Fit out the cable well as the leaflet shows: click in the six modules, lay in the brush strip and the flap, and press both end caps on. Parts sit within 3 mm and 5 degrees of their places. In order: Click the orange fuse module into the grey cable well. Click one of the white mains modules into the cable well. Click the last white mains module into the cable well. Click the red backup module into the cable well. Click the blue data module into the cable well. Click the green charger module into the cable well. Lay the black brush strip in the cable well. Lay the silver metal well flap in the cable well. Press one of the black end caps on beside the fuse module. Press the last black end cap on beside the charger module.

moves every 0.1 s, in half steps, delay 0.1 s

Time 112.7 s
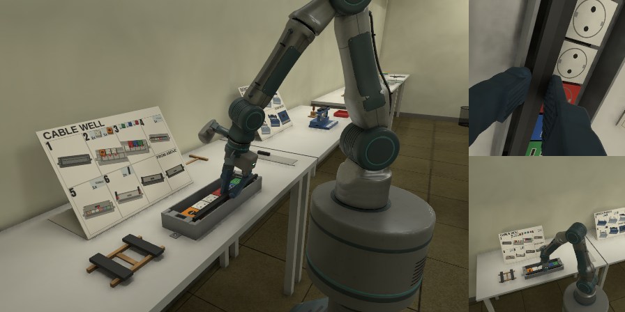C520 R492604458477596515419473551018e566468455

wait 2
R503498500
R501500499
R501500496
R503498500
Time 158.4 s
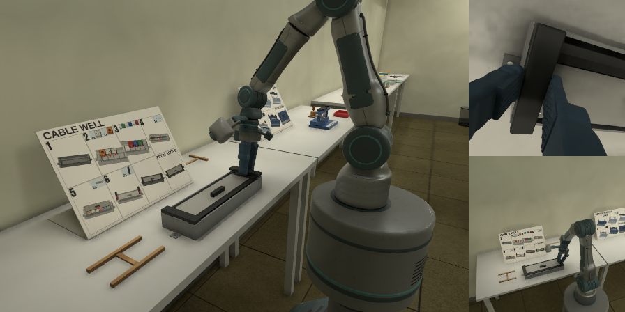C520 R507603493489598483448479417025e569468474

R503506500
R501506499
R501506499
R501506499
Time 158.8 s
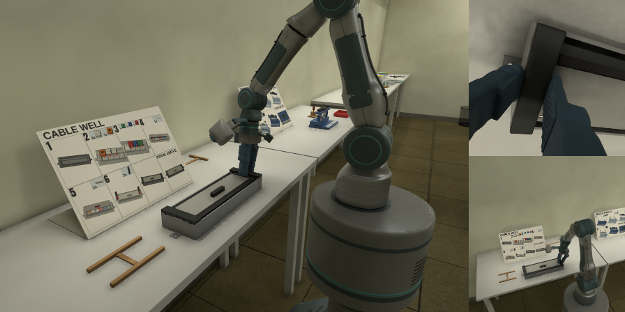C520 R507604493489598482448479417025e568469475

hold
hold
R501502499
R501498499500500500514
R501498499500500500509
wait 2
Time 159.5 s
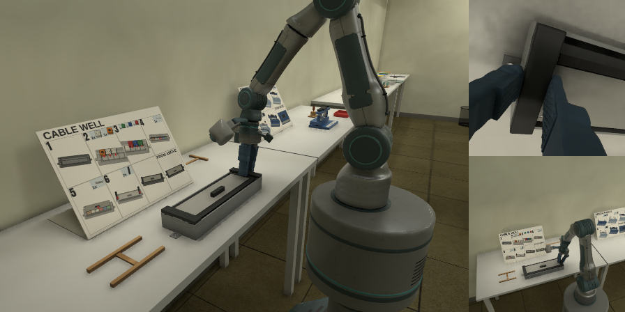C520 R507604493489598482448479417038e568469475

hold
hold
hold
R501490499501500501505
R501484499501500501507
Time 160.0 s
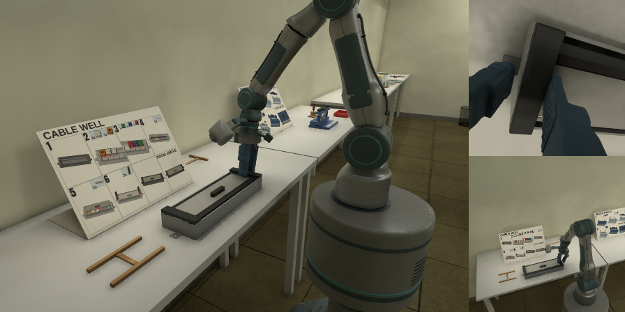C520 R507604493489598483448479417034e568468474

R503470500
R507460505500500500509
R515452516501500499500
R524448530503500497511
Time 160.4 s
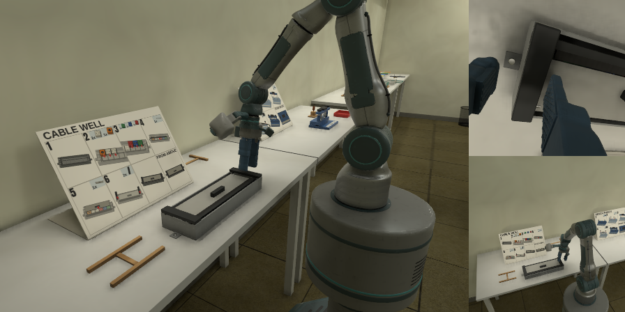C520 R508597494488598483448480417050e574466472

R537448545
R548448554504500496511
R553450563505500496500
R552452569506500495511
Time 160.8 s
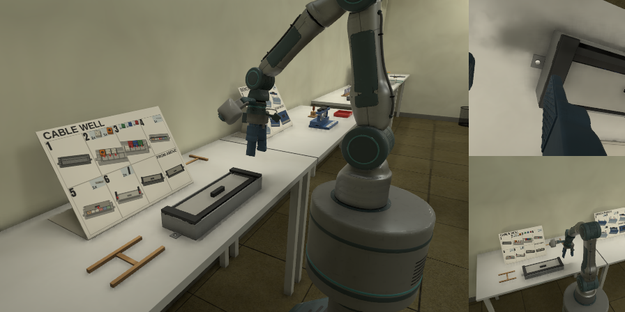C520 R517587505490598486447483417070e583465469

R553454571506500495500
R551454567506500495508
R547456560506500495500
R539460551506498495503
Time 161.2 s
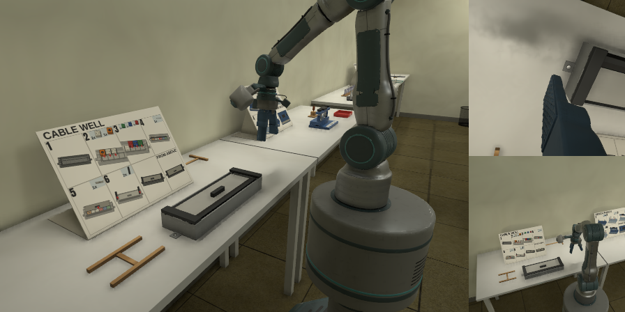C520 R527578518492599489447487416088e588464467

R527470537
R517482525503500498500
R507492512
R502496503
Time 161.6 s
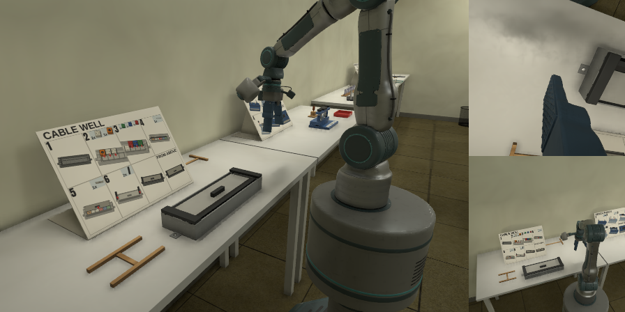C520 R530573524494599491447489416090e589464467

hold
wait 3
R500498497
R499498496
hold
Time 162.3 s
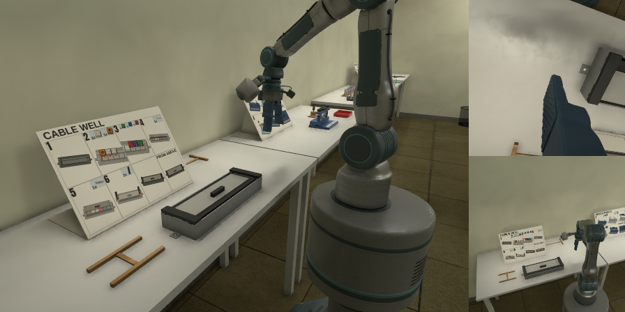C520 R530573524494599491447490416090e589464467

hold
hold
hold
hold
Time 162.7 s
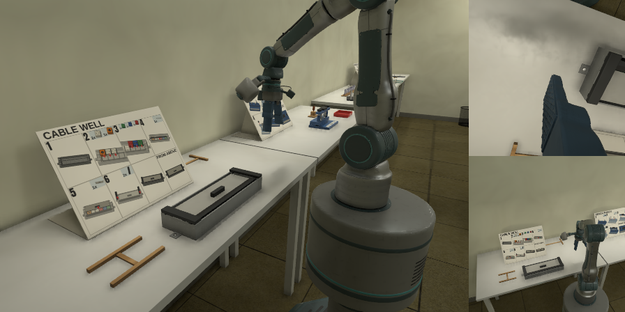C520 R530573524494599491447490416090e589464467

hold
hold
hold
hold
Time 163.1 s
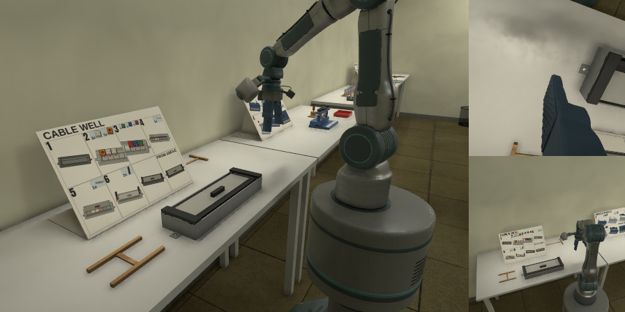C520 R530573524494599491447490416090e589464467

hold
hold
hold
hold
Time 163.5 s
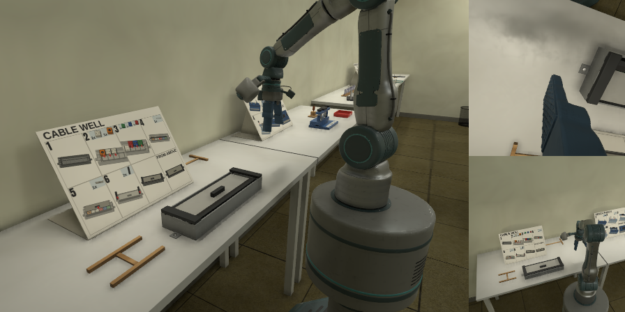C520 R530573524494599491447490416090e589464467

done
